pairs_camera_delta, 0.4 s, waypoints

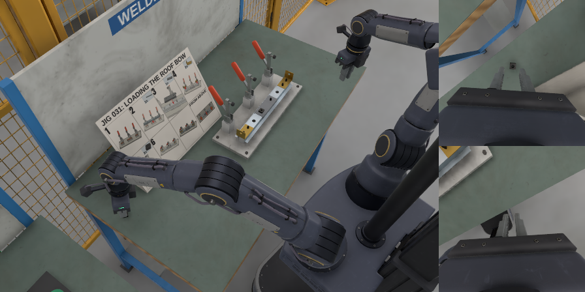R 456 -255 1316, 0 58 81, 85 -43 31, 13. L -300 192 1123, -13 60 79, -26 -79 56, 33. Base. Camera 1085, 0 -58 -81

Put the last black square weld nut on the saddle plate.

R: position x=+0 y=+0 z=+0 | L: position x=-1 y=+23 z=+39 rotation rx=+0.0 ry=-1.1 rz=-0.8 | base forward=+0 left=+0 turn_left=+0.0
